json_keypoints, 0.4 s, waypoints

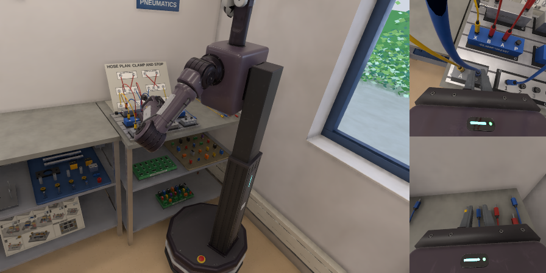R 614 -579 890, 78 -28 -57, -34 -94 -1, 22. L 439 151 914, 58 -10 -81, -16 -99 0, 11. Base. Camera -457 1032 1612, 43 -75 -51, -82 -56 14
{"right": {"points": [521.4, -545.9, 958.5, 621.4, -559.3, 890.4, 607.4, -598.5, 890.2]}, "left": {"points": [369.3, 162.5, 1010.3, 436.7, 135.3, 913.6, 441.7, 165.9, 913.5]}, "base": [0.0, 0.0, 0.000]}

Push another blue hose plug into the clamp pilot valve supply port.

{"left": {"points": [369.7, 162.3, 1000.6, 437.6, 140.7, 903.6, 440.9, 160.5, 903.5]}, "base": [-0.2, -0.3, 0.000]}
